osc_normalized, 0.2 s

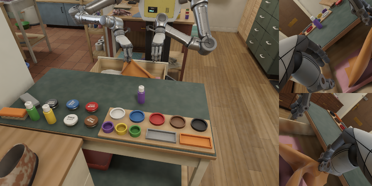R 538 -151 841, 23 7 -97, 75 63 22, 0, tips 17 42 136, 26 55 136, 10 56 137, -11 51 132. L 491 14 842, 18 5 -98, -98 7 -18, 40, tips 14 -23 135, 25 -79 136, 6 -79 136, -11 -80 131. Base. Camera 1506 62 1376, -77 -11 -63, -15 99 0

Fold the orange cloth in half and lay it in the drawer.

[0.015, 0.054, 0.073, 0.002, 0.008, 0.128, 1.00, 0.000, 0.000, 0.000, 0.000, 0.000, 0.000, 0.000, 0.000, 0.000, 0.000, 0.000, 0.000, 0.000, 0.000, 0.000, 0.000, 0.000, 0.000, 0.23, 0.000, 0.000, 0.000, 0.000, 0.000, 0.000, 0.000, 0.000, 0.000, 0.000, 0.000, 0.000, 0.000, 0.000, 0.000]
